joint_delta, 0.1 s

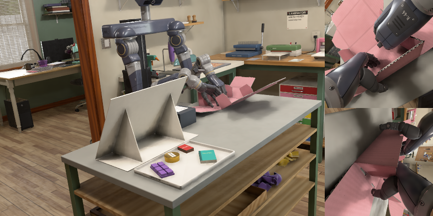R joints -8 18 -16 94 23 -65 -81, 522 14 870, 66 -5 -75, -1 100 -7, 43, tips 15 14 124, 19 69 125, 4 76 125, -12 69 122, -27 71 109. L joints 33 17 -55 112 3 -94 24, 435 122 872, -12 -1 -99, -99 2 12, 68, tips 15 -4 124, 21 -87 125, 4 -87 125, -13 -90 122, -28 -91 108. Torso joints 587. Base. Camera 1661 -1440 1385, -71 65 -27, 69 71 -9

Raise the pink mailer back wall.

R505534507483523451511495t501508499i502499500m500498499r500500500l500500500 L495509504482515492502503t500499500i501496500m500495501r500500500l500500500 T499 B500500500
